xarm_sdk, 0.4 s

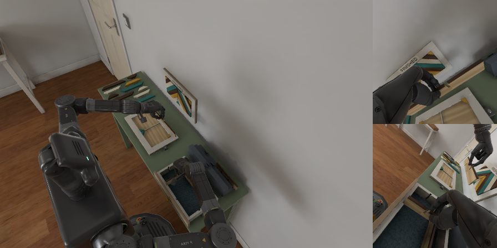R 381 54 85, -1 3 -100, 0 100 3, 3, tips 15 38 124, 24 56 125, 6 56 126, -10 41 60, -22 41 55. L 454 361 201, 25 0 -97, -97 -1 -25, 3, tips 16 -38 124, 23 -56 126, 6 -56 125, -9 -41 60, -21 -40 55. Base. Camera 123 -425 1185, 34 52 -78, 83 -56 -2
right.set_servo_cartesian([380.5, 54.2, 85.4, 178.2, -0.3, -179.8])
right.set_gripper_position(25)
right.move_thumb(15.3, 37.9, 124.5)
right.move_index(23.6, 55.7, 125.1)
right.move_middle(6.2, 55.8, 125.5)
right.move_ring(-10.3, 41.1, 59.9)
right.move_little(-21.7, 40.6, 54.6)
left.set_servo_cartesian([454.1, 361.2, 201.4, -165.3, -0.2, -89.6])
left.set_gripper_position(25)
left.move_thumb(15.5, -37.8, 124.0)
left.move_index(23.4, -55.6, 125.9)
left.move_middle(6.2, -55.5, 125.2)
left.move_ring(-9.5, -41.0, 60.3)
left.move_little(-21.5, -40.3, 54.6)
base.move(0.0, 0.0, 0.0)

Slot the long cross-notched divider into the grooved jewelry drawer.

right.set_servo_cartesian([380.9, 54.1, 64.6, 178.2, -0.3, -179.8])
right.set_gripper_position(1)
right.move_thumb(15.3, 42.7, 123.2)
right.move_index(23.6, 53.1, 125.1)
right.move_middle(5.7, 53.9, 124.4)
right.move_ring(-10.5, 41.4, 59.7)
right.move_little(-21.3, 40.5, 54.6)
left.set_servo_cartesian([454.3, 361.0, 201.5, -165.4, -0.3, -89.6])
left.set_gripper_position(0)
left.move_thumb(15.3, -42.6, 123.1)
left.move_index(23.4, -53.5, 125.2)
left.move_middle(6.1, -53.4, 124.2)
left.move_ring(-9.5, -41.1, 60.1)
left.move_little(-21.2, -40.3, 54.6)
base.move(-0.1, 0.1, 0.0)
